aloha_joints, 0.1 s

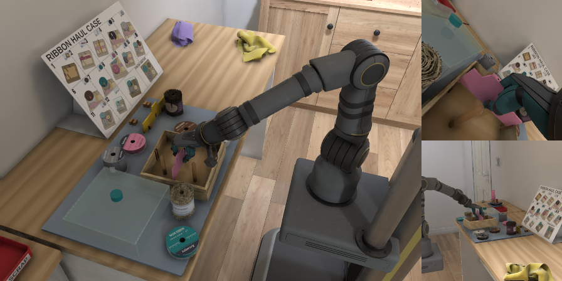R joints -65 -1 -33 118 -53 37 72, 468 160 69, 16 -9 -98, 98 -7 16, 0, tips 12 33 104, 20 42 105, 6 44 106. Torso joints 386. Base. Camera 180 770 749, 24 -70 -67, -95 -32 0
[-1.141, -0.016, -0.579, 2.057, -0.933, 0.648, 1.252, 0.00, 0.012, 0.033, 0.104, 0.020, 0.042, 0.105, 0.006, 0.044, 0.106, 0.386, 0.000, 0.000, 0.000]

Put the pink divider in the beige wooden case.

[-1.143, -0.013, -0.575, 2.060, -0.941, 0.655, 1.261, 0.00, 0.016, 0.059, 0.091, 0.015, 0.026, 0.096, 0.004, 0.032, 0.098, 0.386, 0.000, 0.000, 0.000]
